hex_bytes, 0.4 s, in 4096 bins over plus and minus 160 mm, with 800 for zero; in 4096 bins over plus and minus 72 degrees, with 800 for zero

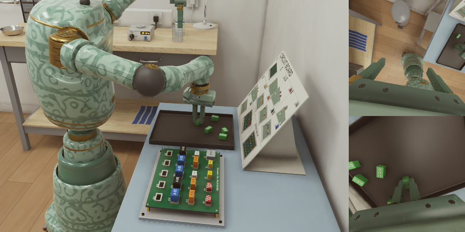R 94 627 1121, 0 100 -1, -94 0 34, 14. L 27 337 1476, 0 100 0, -4 0 -100, 110. Base. Camera 654, 0 48 88, 100 0 0

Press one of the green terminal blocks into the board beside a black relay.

8758097857FD8037F1FFF800800800800800800000800800800
